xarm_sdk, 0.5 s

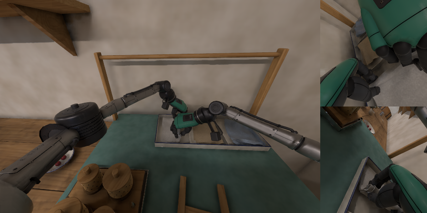R 548 32 36, 24 17 -95, -11 98 15, 0, tips 14 37 124, 25 51 126, 6 53 126, -10 43 56, -22 42 51. L 668 46 39, 18 14 -97, -20 97 10, 0, tips 14 -35 125, 24 -49 125, 6 -50 126, -10 -43 56, -22 -42 51. Base. Head 13 24. Camera 147 20 430, 83 20 -51, 22 -98 -3
right.set_servo_cartesian([547.7, 32.1, 36.5, 170.9, 14.9, -176.0])
right.set_gripper_position(0)
right.move_thumb(14.0, 37.2, 124.2)
right.move_index(25.0, 51.3, 125.7)
right.move_middle(5.8, 53.1, 126.3)
right.move_ring(-10.1, 43.0, 55.9)
right.move_little(-22.1, 41.9, 50.9)
left.set_servo_cartesian([667.9, 45.5, 38.8, 174.0, 11.9, -169.7])
left.set_gripper_position(0)
left.move_thumb(13.9, -34.9, 125.0)
left.move_index(24.3, -49.1, 125.4)
left.move_middle(5.8, -50.4, 125.8)
left.move_ring(-10.3, -42.8, 55.8)
left.move_little(-22.3, -42.2, 50.7)
base.move(0.0, 0.0, 0.0)
head.move(12.5, 24.0)

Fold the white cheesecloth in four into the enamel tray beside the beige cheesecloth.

right.set_servo_cartesian([547.9, 27.4, 32.8, 171.0, 14.9, -176.0])
right.move_thumb(16.1, 49.2, 120.3)
right.move_index(22.6, 44.1, 122.9)
right.move_middle(5.7, 46.3, 121.8)
right.move_ring(-10.3, 42.5, 56.3)
right.move_little(-21.7, 41.9, 50.9)
left.set_servo_cartesian([667.7, 40.5, 35.1, 174.0, 11.9, -169.7])
left.move_thumb(15.9, -50.4, 120.0)
left.move_index(21.9, -42.1, 122.9)
left.move_middle(5.3, -43.8, 122.6)
left.move_ring(-10.6, -43.1, 56.4)
left.move_little(-21.9, -42.3, 50.9)
base.move(-0.1, 0.1, 0.0)
